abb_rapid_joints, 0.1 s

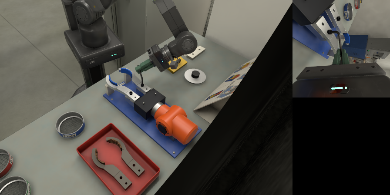R joints -32 52 89 -33 92 -113, 469 49 118, -29 -81 -50, -17 -48 86, 5. Torso joints 436. Base. Camera 1059 -278 723, -55 34 -76, 51 86 2
MoveAbsJ [-31.9,52.0,89.1,-32.6,91.7,-113.0], vmax, fine, tool0;
g_MoveTo 5.1;
Set_torso [436.4];
Set_base [0.0,0.0,0.0];

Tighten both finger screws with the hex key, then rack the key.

MoveAbsJ [-31.9,51.9,89.5,-33.0,91.2,-113.2], vmax, fine, tool0;
g_MoveTo 0.0;
Set_base [-0.1,-0.2,0.0];
